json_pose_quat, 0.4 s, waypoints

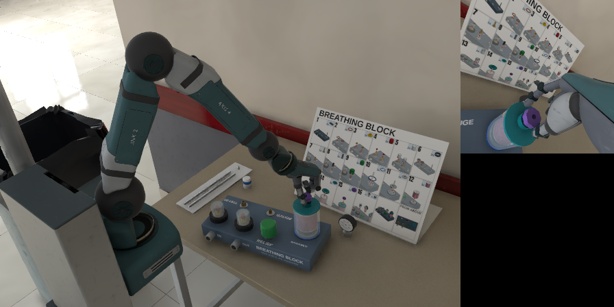R 475 -230 182, 0 -1 -100, 86 -51 0, 7, tips -4 31 124, 34 62 125, 7 44 68. Base. Camera -354 -816 996, 58 61 -54, 66 -74 -12
{"arm": {"position": [0.475, -0.230, 0.182], "rotation": [0.003, 0.868, 0.497, -0.001], "gripper": 0.007, "thumb": [-0.004, 0.031, 0.124], "index": [0.034, 0.062, 0.125], "middle": [0.007, 0.044, 0.068]}, "base": [0.000, 0.000, 0.000]}

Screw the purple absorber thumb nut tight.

{"arm": {"position": [0.474, -0.230, 0.182], "rotation": [0.004, 0.868, 0.496, -0.002], "gripper": 0.000, "thumb": [0.006, 0.039, 0.125], "index": [0.026, 0.055, 0.123], "middle": [0.007, 0.044, 0.069]}}
